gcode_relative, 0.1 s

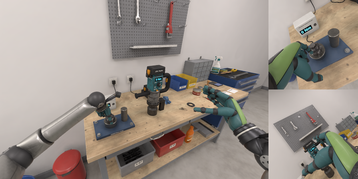R 558 -114 375, 38 92 4, 84 -37 40, 96, tips 15 -12 123, 21 106 124, 4 106 125, -13 107 122, -28 104 102. L 584 327 142, 8 -22 -97, -75 -66 8, 51, tips 15 -1 125, 15 -91 126, 6 -43 74, -10 -40 66, -21 -39 59. Camera 138 28 584, 86 27 -43, 30 -95 0

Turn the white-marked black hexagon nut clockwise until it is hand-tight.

T2 G91 G1 X7.4 Y5.0 Z0.5 A-2.0 B-2.0 C-0.6 S51.6
T2 M100 (thumb) -0.1 -1.0 0.2
